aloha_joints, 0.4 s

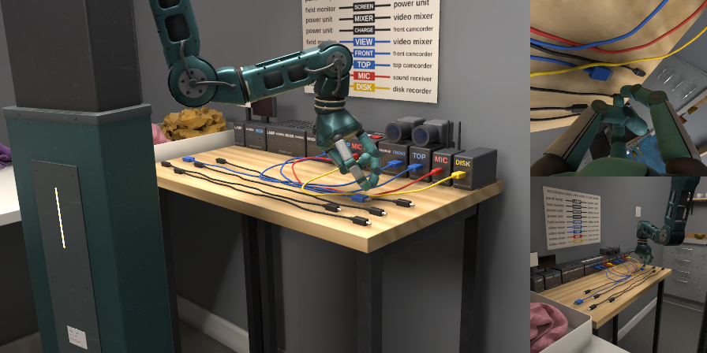R joints 50 4 99 4 -106 51, 274 -318 43, -10 -56 -82, -14 -81 57, 19, tips 0 30 106, 10 6 152, -11 6 153. Torso joints 773. Base. Camera -724 -786 355, 79 55 -26, 56 -83 -5
[0.869, 0.067, 1.731, 0.074, -1.855, 0.895, 0.13, 0.000, 0.030, 0.106, 0.010, 0.006, 0.152, -0.011, 0.006, 0.153, 0.773, 0.000, 0.000, 0.000]

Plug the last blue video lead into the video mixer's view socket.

[0.867, 0.068, 1.694, 0.073, -1.817, 0.912, 0.13, 0.000, 0.029, 0.104, 0.010, 0.006, 0.152, -0.010, 0.007, 0.153, 0.773, 0.000, 0.000, 0.000]
